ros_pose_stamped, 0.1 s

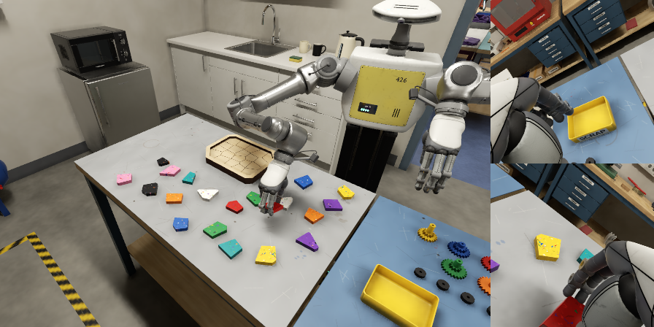R 640 -247 915, 3 1 -100, 97 -22 2, 44, tips 14 20 134, 26 79 136, 6 80 135, -11 45 62. L 564 117 1119, 0 0 -100, -100 0 0, 104, tips 9 10 133, 25 -112 135, 7 -113 135, -11 -113 131. Base. Camera 1261 -58 1543, -74 -34 -58, -42 91 0
right_pose: {position: {x: 0.6396, y: -0.2466, z: 0.9151}, orientation: {x: 0.782, y: 0.623, z: 0.013, w: 0.005}}
right_gripper: {position: 0.0436}
right_thumb: {thumb_x: 0.0135, thumb_y: 0.0200, thumb_z: 0.1343}
right_index: {index_x: 0.0256, index_y: 0.0793, index_z: 0.1355}
right_middle: {middle_x: 0.0063, middle_y: 0.0803, middle_z: 0.1350}
right_ring: {ring_x: -0.0113, ring_y: 0.0453, ring_z: 0.0618}
left_pose: {position: {x: 0.5643, y: 0.1171, z: 1.1186}, orientation: {x: 0.707, y: -0.707, z: -0.001, w: 0.001}}
left_gripper: {position: 0.1037}
left_thumb: {thumb_x: 0.0088, thumb_y: 0.0099, thumb_z: 0.1331}
left_index: {index_x: 0.0249, index_y: -0.1125, index_z: 0.1348}
left_middle: {middle_x: 0.0065, middle_y: -0.1125, middle_z: 0.1353}
left_ring: {ring_x: -0.0113, ring_y: -0.1132, ring_z: 0.1313}
base: {forward: 0.0000, left: 0.0000, turn_left: 0.000}

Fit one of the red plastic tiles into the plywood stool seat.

right_pose: {position: {x: 0.5896, y: -0.2704, z: 0.9292}, orientation: {x: 0.857, y: 0.516, z: 0.015, w: -0.006}}
right_gripper: {position: 0.0287}
right_thumb: {thumb_x: 0.0146, thumb_y: 0.0341, thumb_z: 0.1318}
right_index: {index_x: 0.0246, index_y: 0.0720, index_z: 0.1344}
right_middle: {middle_x: 0.0063, middle_y: 0.0728, middle_z: 0.1330}
right_ring: {ring_x: -0.0113, ring_y: 0.0458, ring_z: 0.0607}
left_pose: {position: {x: 0.5637, y: 0.1169, z: 1.1188}, orientation: {x: 0.707, y: -0.707, z: -0.001, w: 0.000}}
base: {forward: -0.0001, left: 0.0000, turn_left: 0.000}
